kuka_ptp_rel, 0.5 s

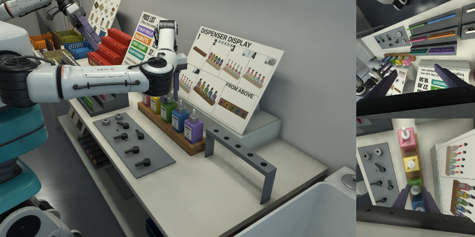R joints 84 36 -75 77 -98 100 -16, 551 -234 951, 0 0 -100, 83 -56 0, 41. L joints 92 55 -73 91 -67 75 -163, 540 174 1090, 21 -60 -77, 41 77 -48, 128. Torso joints 362. Base. Camera -177 -895 1445, 66 55 -51, 64 -77 0

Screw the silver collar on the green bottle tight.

R: PTP_REL {A1 0.98, A2 0.26, A3 -1.67, A4 -0.03, A5 1.14, A6 -0.94, A7 -57.53}
